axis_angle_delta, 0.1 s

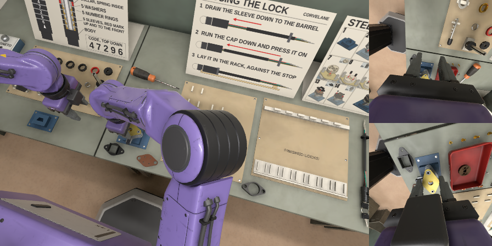R 398 43 78, 0 0 -100, 100 7 0, 43. L 385 192 142, 0 0 -100, 100 8 0, 43. Base. Camera 218 -217 787, 34 13 -93, 34 -94 0

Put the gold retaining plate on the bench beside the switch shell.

right position: 0.0 0.0 1.0; rotation: -0.67 -0.10 0.73 0.1; gripper: 3.3
left position: 0.0 0.0 0.0
base: 0.0 0.0 0.0
